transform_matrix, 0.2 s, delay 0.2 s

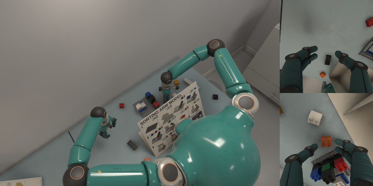R 436 -116 850, 0 0 -100, -84 53 0, 45, tips 0 -32 146, 12 31 147, -12 31 146. L 433 315 953, 0 0 -100, 34 -94 0, 46, tips 0 32 146, 12 -31 147, -12 -31 147. Base. Camera 4 304 1932, 46 -24 -86, -59 -80 -9
right matrix: -0.535 -0.845 0.004 0.436 -0.845 0.535 -0.003 -0.116 0.000 -0.005 -1.000 0.850; gripper: 0.045; thumb: 0.000 -0.032 0.146; index: 0.012 0.031 0.147; middle: -0.012 0.031 0.146
left matrix: 0.942 0.336 0.001 0.433 0.336 -0.942 -0.004 0.315 0.000 0.004 -1.000 0.953; gripper: 0.046; thumb: 0.000 0.032 0.146; index: 0.012 -0.031 0.147; middle: -0.012 -0.031 0.147
base: 0.000 0.000 0.000

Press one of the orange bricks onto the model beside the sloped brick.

right matrix: -0.535 -0.845 0.004 0.437 -0.845 0.535 -0.003 -0.117 0.000 -0.004 -1.000 0.837; index: 0.012 0.031 0.146
left gripper: 0.045; index: 0.012 -0.030 0.147
